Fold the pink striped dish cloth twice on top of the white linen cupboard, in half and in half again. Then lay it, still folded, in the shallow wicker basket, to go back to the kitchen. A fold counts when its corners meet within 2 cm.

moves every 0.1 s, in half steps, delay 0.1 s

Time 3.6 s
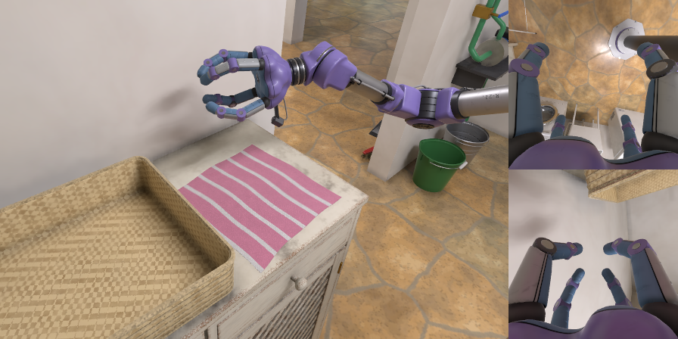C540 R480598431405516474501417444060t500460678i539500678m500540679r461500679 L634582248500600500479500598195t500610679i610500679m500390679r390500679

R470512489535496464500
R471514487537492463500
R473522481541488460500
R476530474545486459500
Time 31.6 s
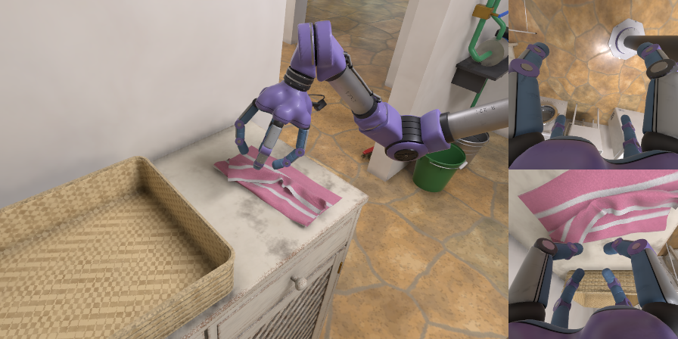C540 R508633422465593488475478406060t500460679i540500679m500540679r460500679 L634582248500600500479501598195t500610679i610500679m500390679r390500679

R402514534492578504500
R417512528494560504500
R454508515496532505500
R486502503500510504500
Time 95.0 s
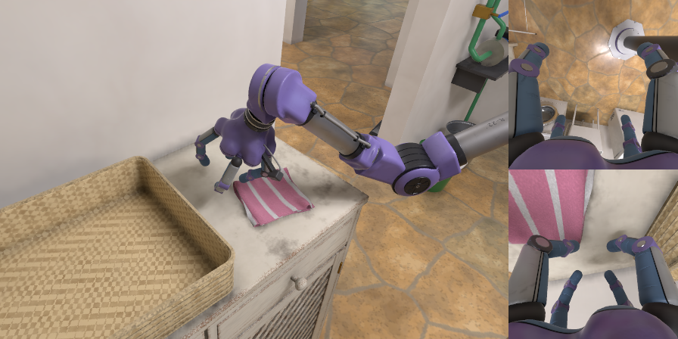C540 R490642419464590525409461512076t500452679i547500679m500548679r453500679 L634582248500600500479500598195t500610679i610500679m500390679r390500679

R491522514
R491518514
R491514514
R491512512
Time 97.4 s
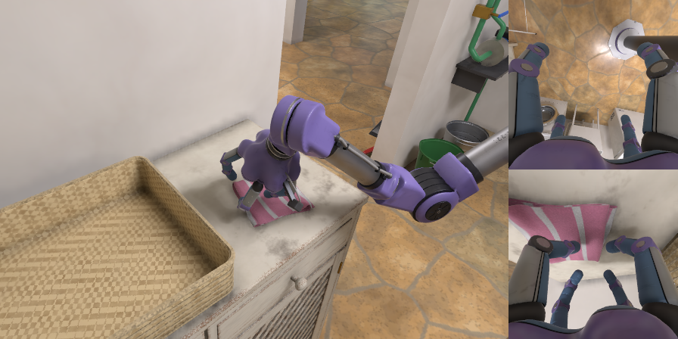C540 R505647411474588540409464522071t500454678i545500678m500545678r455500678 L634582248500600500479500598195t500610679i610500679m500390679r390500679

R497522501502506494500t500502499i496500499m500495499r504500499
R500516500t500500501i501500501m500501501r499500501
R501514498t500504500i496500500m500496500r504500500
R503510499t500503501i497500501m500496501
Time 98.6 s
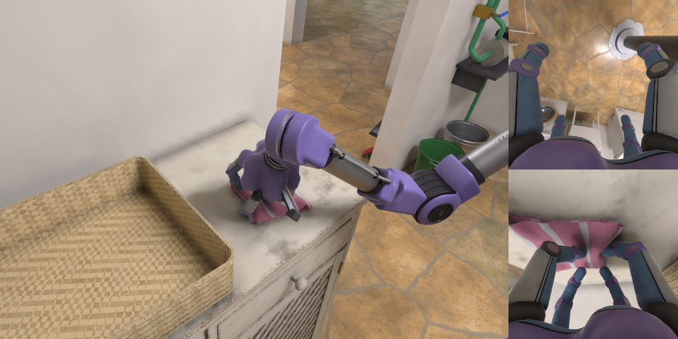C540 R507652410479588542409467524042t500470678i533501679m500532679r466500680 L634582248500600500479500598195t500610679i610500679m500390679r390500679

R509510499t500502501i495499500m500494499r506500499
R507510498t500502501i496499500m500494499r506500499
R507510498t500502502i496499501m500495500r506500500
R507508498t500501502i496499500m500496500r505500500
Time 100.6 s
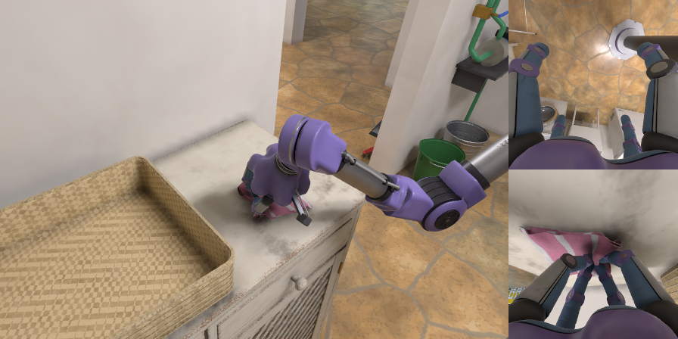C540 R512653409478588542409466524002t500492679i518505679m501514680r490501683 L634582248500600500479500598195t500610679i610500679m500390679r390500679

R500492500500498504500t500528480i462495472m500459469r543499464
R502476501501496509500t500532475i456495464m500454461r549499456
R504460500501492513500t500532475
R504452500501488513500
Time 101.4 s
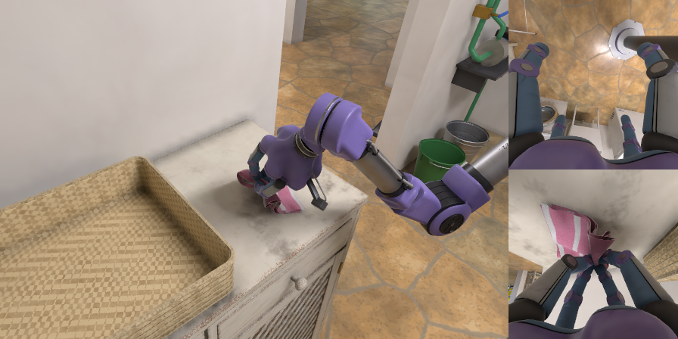C540 R513641409463584541412455514000t500493678i516505678m500513679r490502681 L634582248500600500479500598195t500610679i610500679m500390679r390500679

hold
R500500500500500500500
hold
R500500500
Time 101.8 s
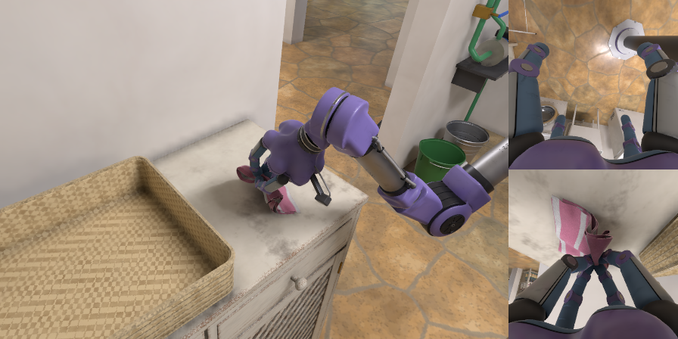C540 R513637409460582540413452510000t500493678i516505678m500513679r490502681 L634582248500600500479500598195t500610679i610500679m500390679r390500679

hold
R499486497501496503500
R499456497501488509500
R497430497504480512500
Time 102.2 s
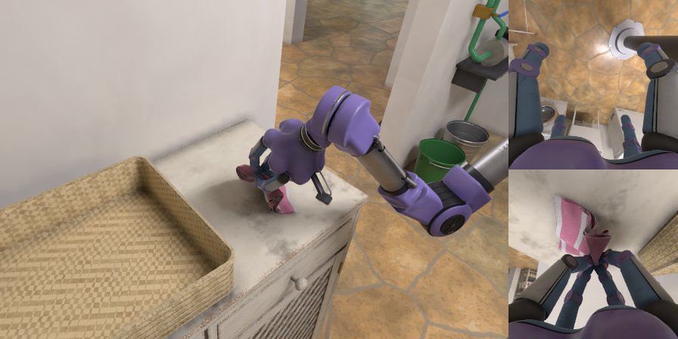C540 R512635409458581540413451507000t500493678i516505678m500513679r490502681 L634582248500600500479500598195t500610679i610500679m500390679r390500679

R493420495509474510500
R485416490511470504500
R473410486513464500500
R458408480512458496500
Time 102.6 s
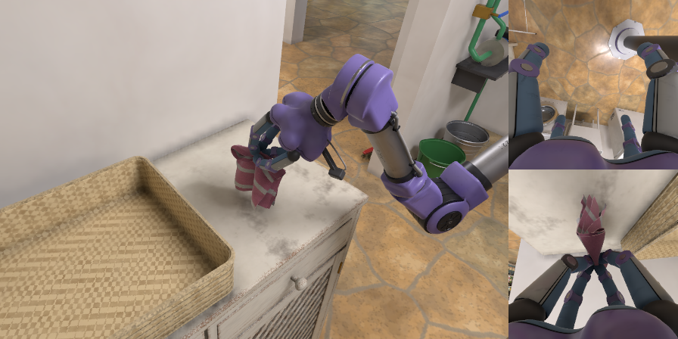C540 R510618407446577535416447487000t500493678i516505678m500513679r490502681 L634582248500600500479500598195t500610679i610500679m500390679r390500679

R443410474514450492500
R431416468516444491500
R423426460517440489500
R415438453519436490500
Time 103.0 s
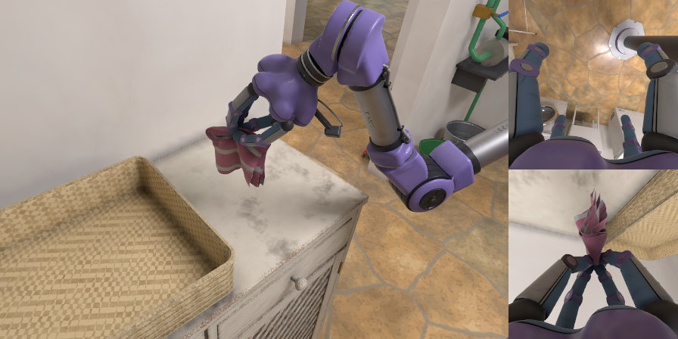C540 R497599400440577522425455451000t500494678i516505678m500513679r490502681 L634582248500600500479500598195t500610679i610500679m500390679r390500679

R403450451522432491500
R400466454525434497500
R401484463524438505500
R403496468524440509500
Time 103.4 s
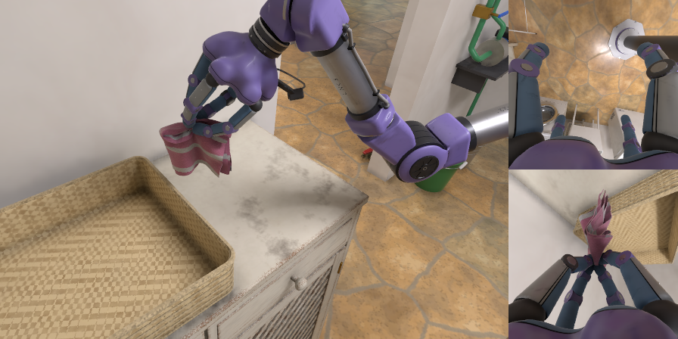C540 R479591391440579508450470419000t500494678i516506678m499513679r490502681 L634582248500600500479500598195t500610679i610500679m500390679r390500679

R404500472527440514500
R404502472529440519500
R411508471532442523500
R420516468536442524500
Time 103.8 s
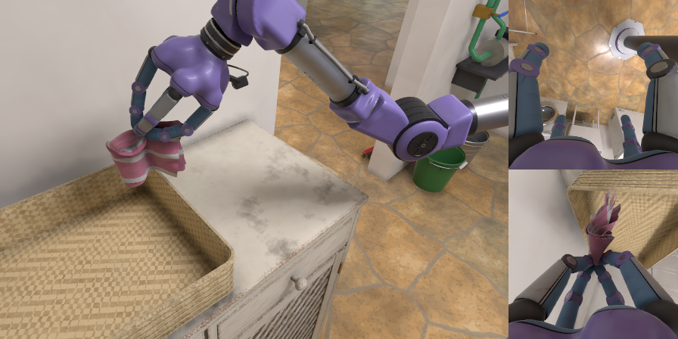C540 R458590384434575495492486401000t500494678i515506678m499513679r490502681 L634582248500600500479500598195t500610679i610500679m500390679r390500679

R432526466540444526500
R442538466540448526500r548498457
R451548466539454521500
R461554473535464515500
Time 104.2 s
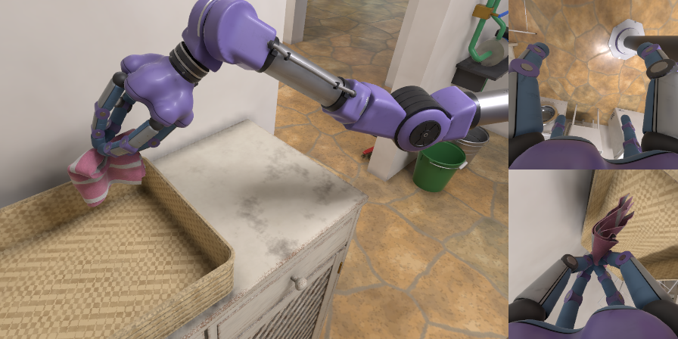C540 R442595376427567485536519409000t500493678i515507678m498512679r490502681 L634582248500600500479500598195t500610679i610500679m500390679r390500679

R469556480529472509500
R478564485521482501500
R485558490513490499500
R494538493505496498500
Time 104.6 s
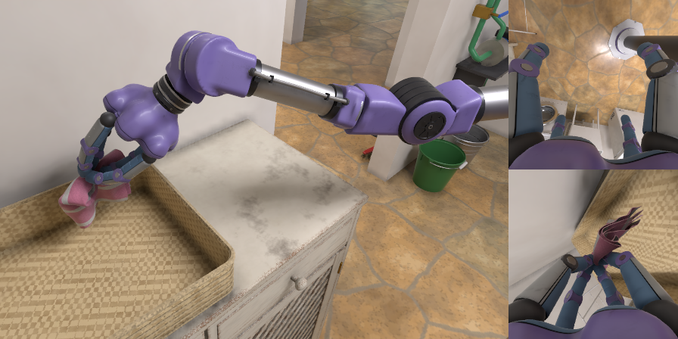C540 R436607372427567484550537422000t500493678i515507677m498512679r490501681 L634582248500600500479500598195t500610679i610500679m500390679r390500679

hold
R500504500
hold
hold
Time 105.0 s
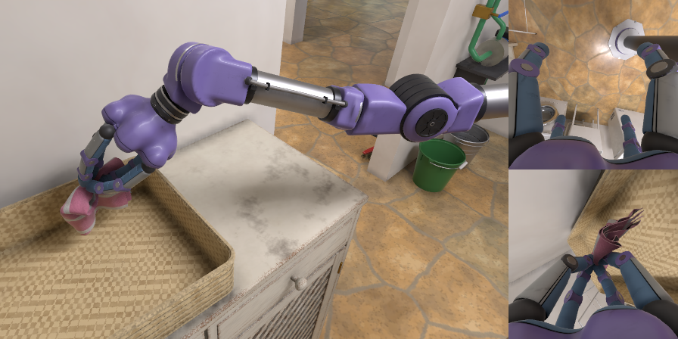C540 R436610372428567484551537423000t500493678i515507677m498512679r490501681 L634582248500600500479500598195t500610679i610500679m500390679r390500679

hold
hold
hold
hold
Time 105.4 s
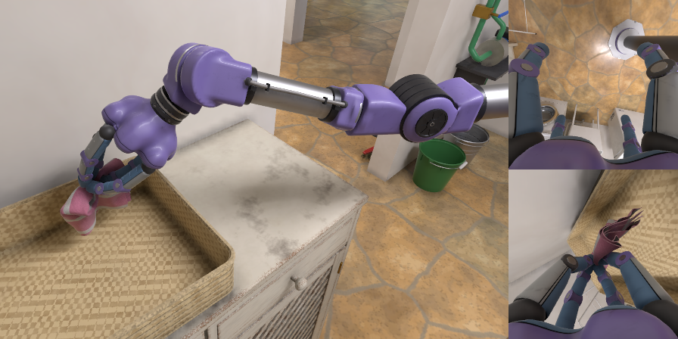C540 R436610372428567485551537423000t500493678i515507677m498512679r490501681 L634582248500600500479500598195t500610679i610500679m500390679r390500679

hold
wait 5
R487518517496504505500
R476538529490508509500
R475552531488508508500
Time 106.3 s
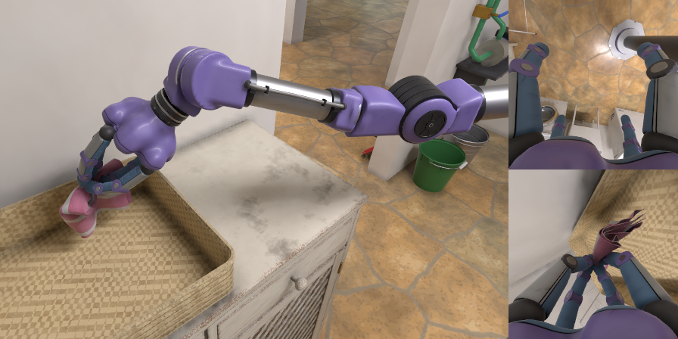C540 R434613374426566485549537421000t500493678i515507677m498512679r490501681 L634582248500600500479500598195t500610679i610500679m500390679r390500679

R483548522489508507500
R493548508490506503500
R500548500494504500500
R509544486500504496500
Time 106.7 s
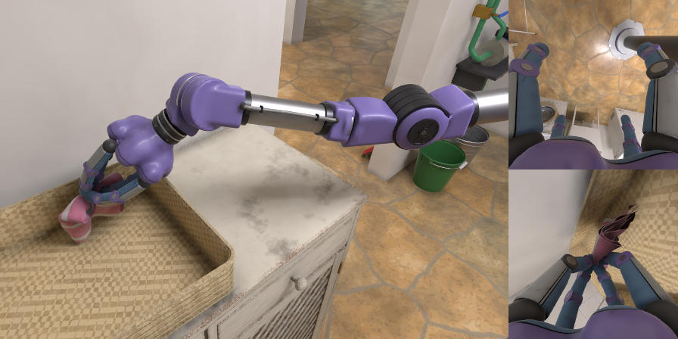C540 R431623377424562483544532416000t500493678i515507677m498512679r490501681 L634582248500600500479500598195t500610679i610500679m500390679r390500679

R522540470504502489500
R535542451506502483500
R542548445508502479500
R549552439510502478500
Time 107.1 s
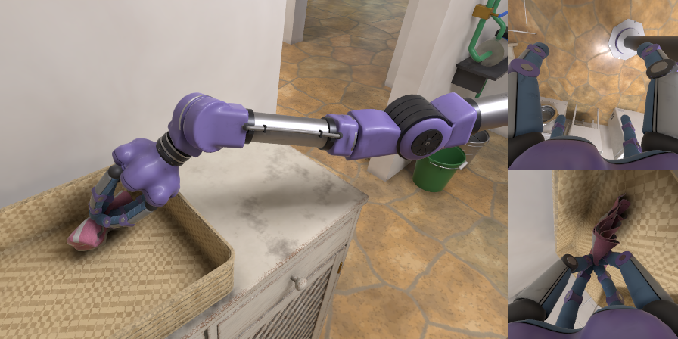C540 R437633370429569487545530416000t500493678i515507677m498512679r490502681 L634582248500600500479500598195t500610679i610500679m500390679r390500679

R551552438510502478500
R552548436508502479500
R548542441507504481500
R542532450508502486500
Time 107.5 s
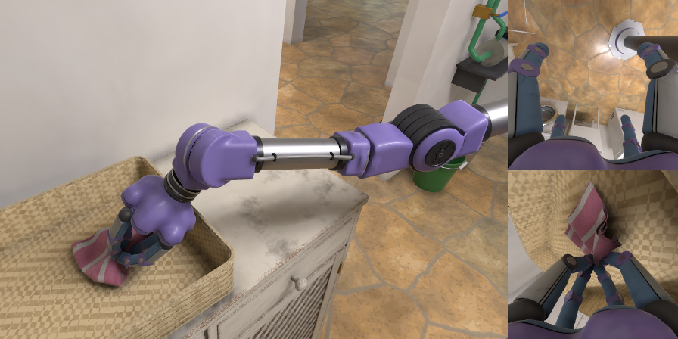C540 R447644357440580492548528417000t500493678i515507677m498512679r490502681 L634582248500600500479500598195t500610679i610500679m500390679r390500679

R534522460507502492500
R525516473504500495500
R515512484502500494500
R507506492
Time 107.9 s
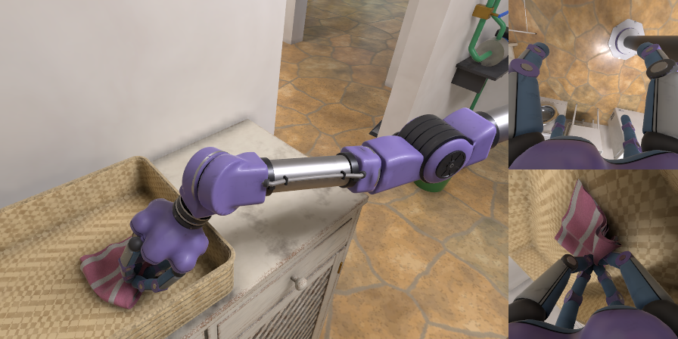C540 R454648350444583496549529418000t500493678i515507677m498512679r490502681 L634582248500600500479500598195t500610679i610500679m500390679r390500679

hold
hold
hold
R499500502498502499500
R500496506490516498500
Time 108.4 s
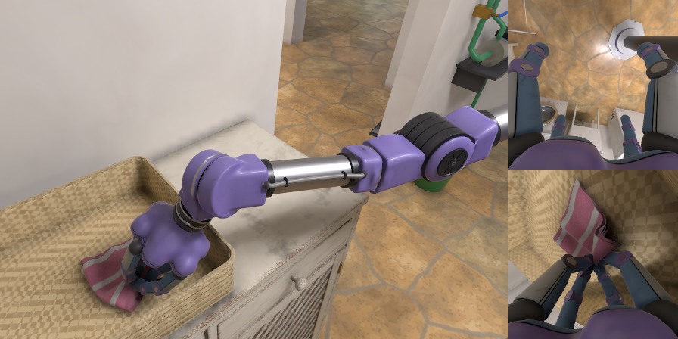C540 R454649349445584497549529418000t500493678i515507677m498512679r490502681 L634582248500600500479500598195t500610679i610500679m500390679r390500679

R500494513482530496500
R501492515479536494500
R503490516479536494500
R503492516480536497500
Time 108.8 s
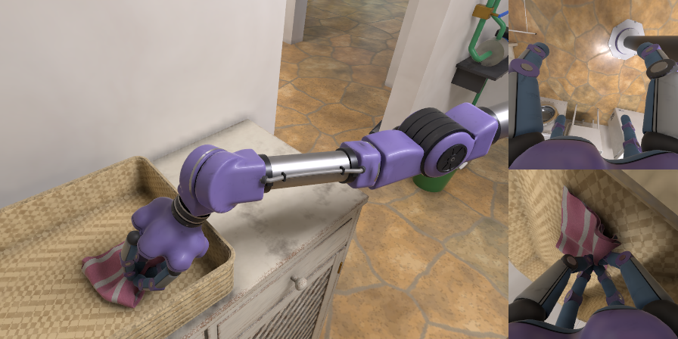C540 R454648351447585497534518408000t500494678i515507678m498512679r490502681 L634582248500600500479500598195t500610679i610500679m500390679r390500679

R503494516482534496500
R500496511488522498500
hold
R502502501
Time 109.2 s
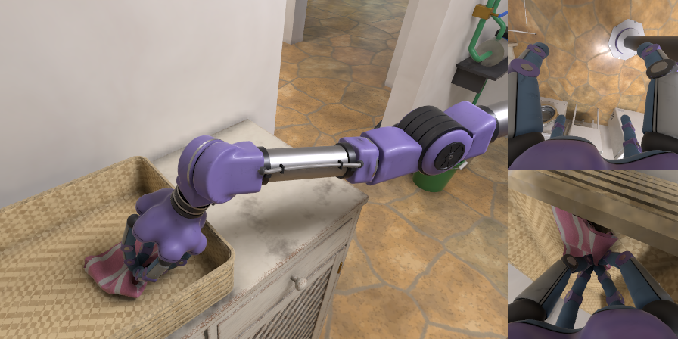C540 R455646354448585498512505401000t500494678i515507678m499512679r490502681 L634582248500600500479500598195t500610679i610500679m500390679r390500679

hold
hold
hold
hold
R500496504507502503500
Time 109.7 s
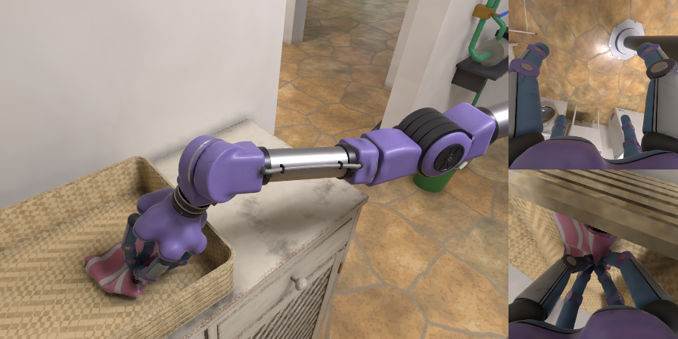C540 R455646354448586498512505401000t500494678i515507678m499512679r490502681 L634582248500600500479500598195t500610679i610500679m500390679r390500679

R502492507517504506500
R502492507521506508500
R502494507519506505500
R500496504514504503500
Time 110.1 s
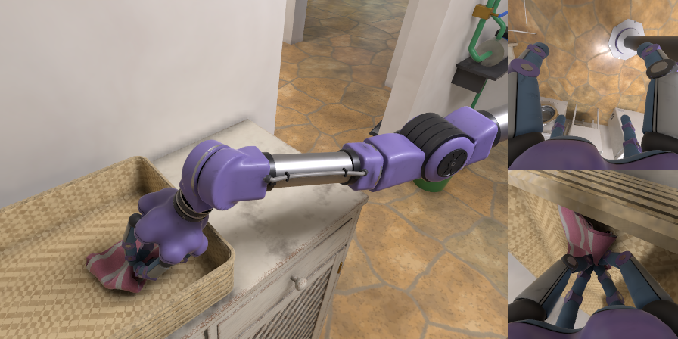C540 R455645356445583507509515401000t500494678i515507678m499512679r490502681 L634582248500600500479500598195t500610679i610500679m500390679r390500679

R501496503
hold
hold
hold
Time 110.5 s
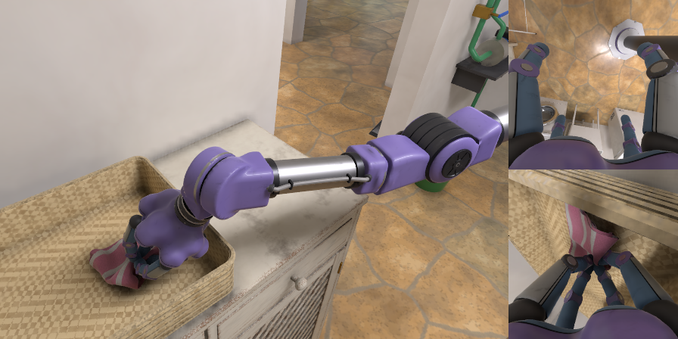C540 R455644357444582513507521402000t500494678i515507678m499512679r490502681 L634582248500600500479500598195t500610679i610500679m500390679r390500679

hold
hold
R498502499487506500500
R498504499475510497500
R497504503470514495500
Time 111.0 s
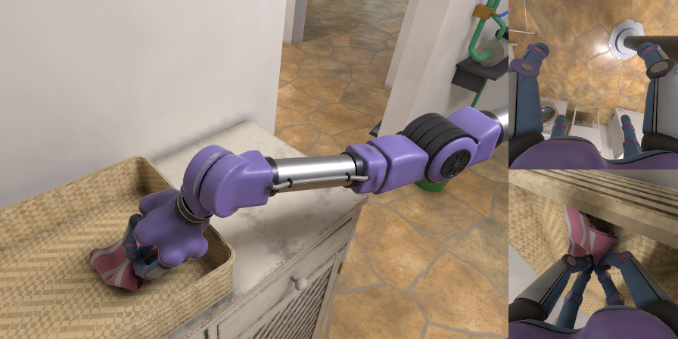C540 R455644356445583511506517402000t500494678i515507678m499512679r490502681 L634582248500600500479500598195t500610679i610500679m500390679r390500679

R497504503470514495500
R497504501471514493500
R497506501474512495500t500531476i459493467r547498458
R497502501484506496500t500520484i470494477m501467474r534498472
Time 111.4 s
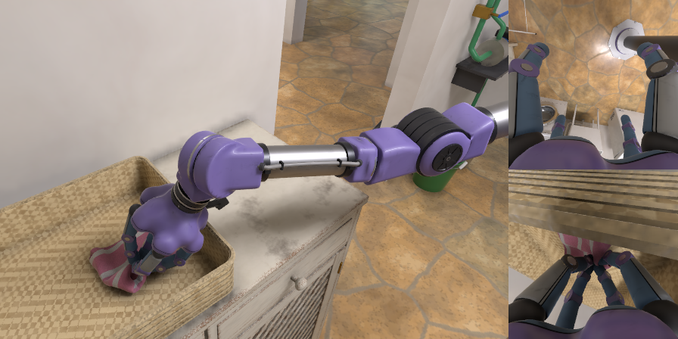C540 R455646356449586497494493400000t500494678i515506678m499512679r490502681 L634582248500600500479500598195t500610679i610500679m500390679r390500679

Rt500498495i492494493m501493491r507498489
R500498500498500499500t500488498i509494500m501512499r486498497
Rt500482502i512494502m502516501r482499499
Rt500480503i513495503m502518503
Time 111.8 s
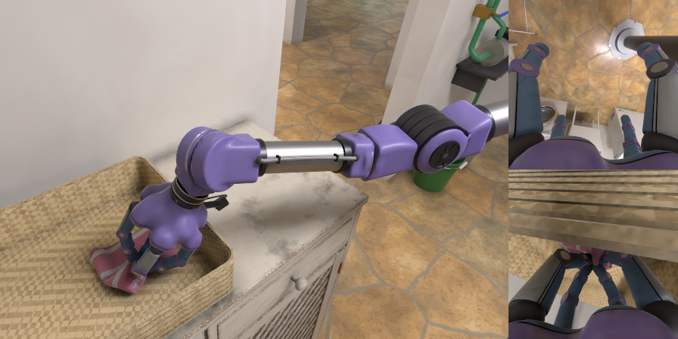C540 R454646356450586494492489401010t500486676i519502676m499516676r485500676 L634582248500600500479500598195t500610679i610500679m500390679r390500679

Rt500489502i507498502m501508502r492500502
Rt500498501i501500501m500502501
Rt500502500i499501500
Rt500502500
Rm500499500
hold
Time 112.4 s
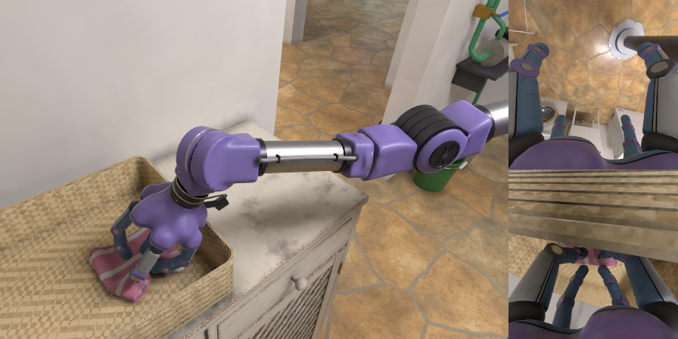C540 R454646356450586494492489401034t500473679i527500679m500527679r473500679 L634582248500600500479500598195t500610679i610500679m500390679r390500679

hold
R502480501503498499500t500497500i503500500m500503500r497500500
R501460503505494498500
R501450503505492498500i502500500
R502454505505492498500
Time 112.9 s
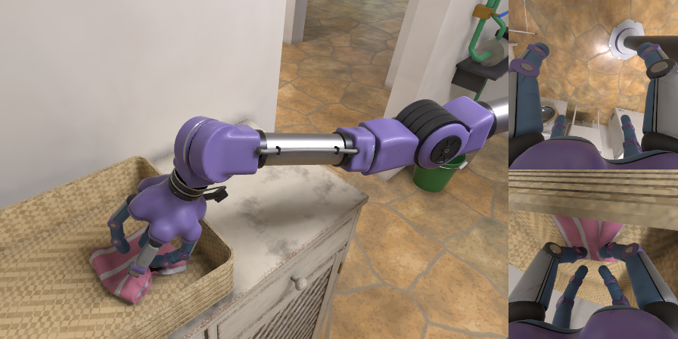C540 R455640356450587495495491401039t500471679i529500679m500529679r471500679 L634582248500600500479500598195t500610679i610500679m500390679r390500679

R501456513509490499500
R498454523512486502500
R496456535514482503500
R493460547516480502500
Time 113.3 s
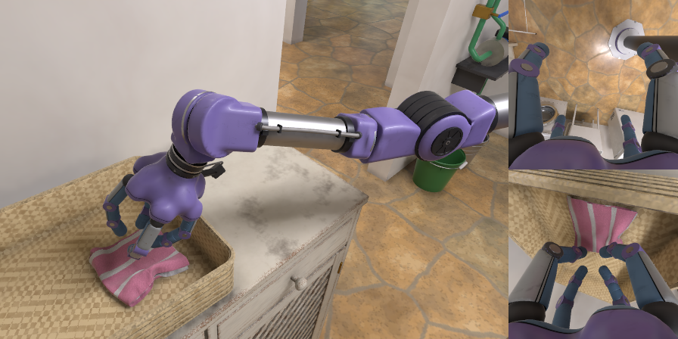C540 R455631360450587496504498400040t500470679i530500679m500530679r470500679 L634582248500600500479500598195t500610679i610500679m500390679r390500679

R490460556519478501500
R489462558520476503500
R493476540514484503500
hold
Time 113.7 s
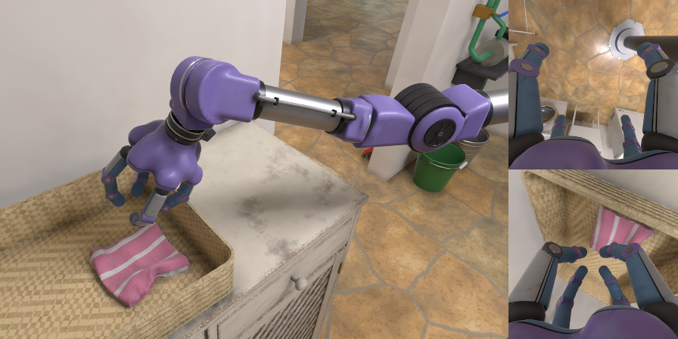C540 R453622372449586500520511403040t500470679i530500679m500530679r470500679 L634582248500600500479500598195t500610679i610500679m500390679r390500679

hold
hold
R507494511506474496500
R515486523514446492500
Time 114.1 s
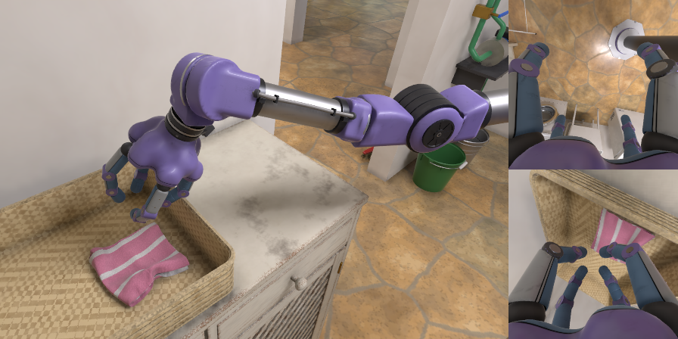C540 R453622372449586500521512403040t500470679i530500679m500530679r470500679 L634582248500600500479500598195t500610679i610500679m500390679r390500679

R520482531515434493500
R521482529513434494500
R521482529512434496500
R520482531511434498500
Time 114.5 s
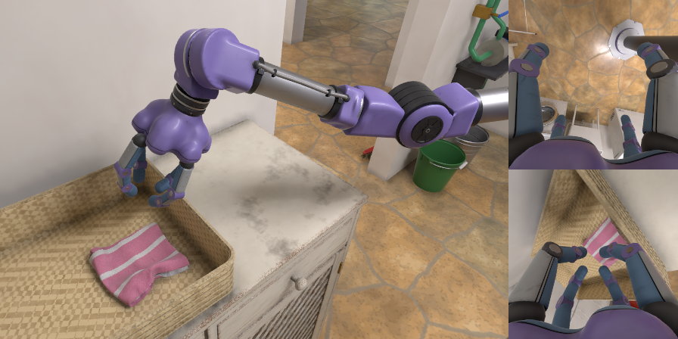C540 R457619378456589487564520426040t500470679i530500679m500530679r470500679 L634582248500600500479500598195t500610679i610500679m500390679r390500679

R520482531510432502500
R521484529507436503500
R514490520504460501500
hold
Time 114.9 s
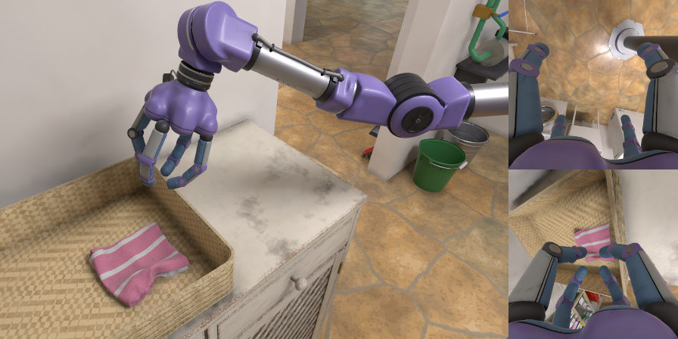C540 R462615384464590475590526465040t500470679i530500679m500530679r470500679 L634582248500600500479500598195t500610679i610500679m500390679r390500679

hold
R500502500500500500500
hold
hold
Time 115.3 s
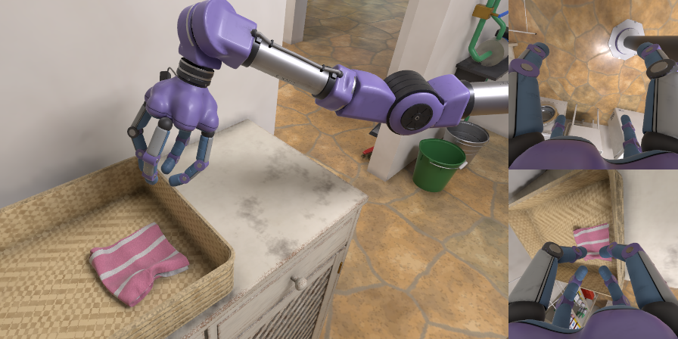C540 R462615384465590474591526467040t500470679i530500679m500530679r470500679 L634582248500600500479500598195t500610679i610500679m500390679r390500679

R518486503t500494500i506500500m500506500r494500500
R540472508t500490500i510500500m500510500r490500500
R559458514
R571450516
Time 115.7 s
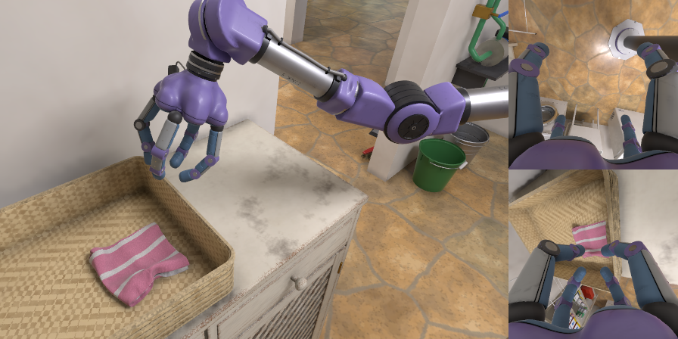C540 R467611385464590474591527467054t500463679i536500679m500536679r464500679 L634582248500600500479500598195t500610679i610500679m500390679r390500679

R575446516
R573448515
R557460513
R537474510
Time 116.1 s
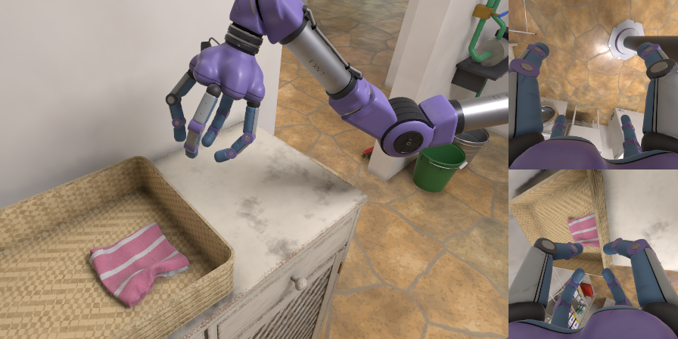C540 R483600388463589474590528467060t500460679i539500679m500540679r460500679 L634582248500600500479500598195t500610679i610500679m500390679r390500679

R518486504
R506494500
hold
hold
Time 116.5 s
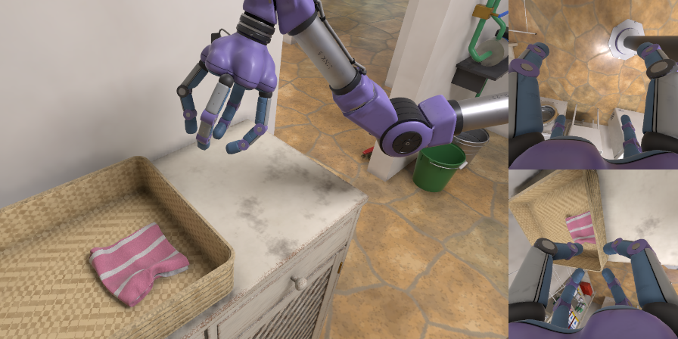C540 R486598389464590474591526467060t500460679i539500679m500540679r460500679 L634582248500600500479500598195t500610679i610500679m500390679r390500679

hold
hold
hold
hold
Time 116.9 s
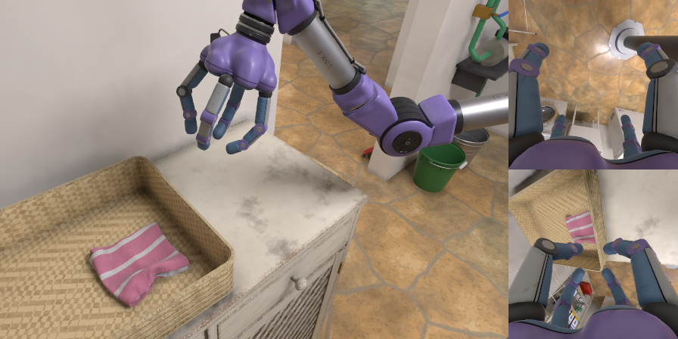C540 R486598389465590474591526467060t500460679i539500679m500540679r460500679 L634582248500600500479500598195t500610679i610500679m500390679r390500679

hold
hold
hold
hold
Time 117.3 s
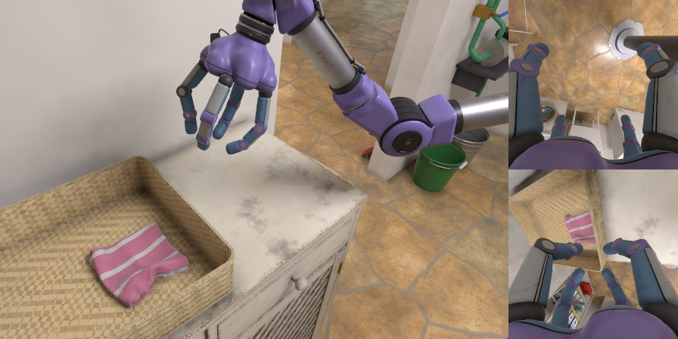C540 R486598389465590474591526467060t500460679i539500679m500540679r460500679 L634582248500600500479500598195t500610679i610500679m500390679r390500679

done
